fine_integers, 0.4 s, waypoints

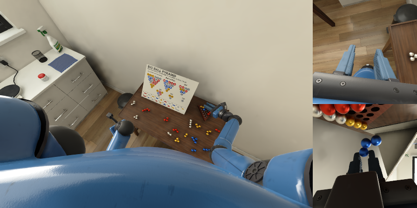R 569 -325 98, 66 59 -46, -70 70 -13, 18. L 268 304 191, 19 57 -80, 77 -59 -25, 40. Base. Head 9 62. Camera 94 9 903, 47 7 -88, 15 -99 0
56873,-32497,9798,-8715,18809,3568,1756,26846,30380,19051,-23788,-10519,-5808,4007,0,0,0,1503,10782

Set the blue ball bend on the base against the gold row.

57548,-33720,7273,-6672,19356,4964,0,26844,30398,19047,-23784,-10521,-5806,4007,-2,2,1,1505,10782
